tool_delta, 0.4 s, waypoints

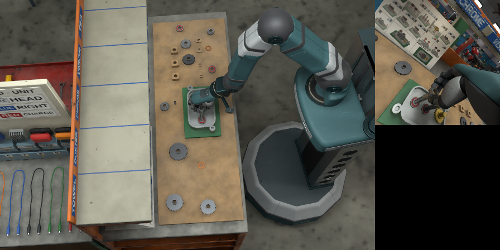R -18 1663 736, 0 100 0, -100 0 7, 17, tips 15 31 124, 24 62 126, 7 62 125. Camera 1827, -4 93 37, 100 4 0

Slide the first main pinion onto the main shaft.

R499500510500500500486t501509498i499496499m500497499
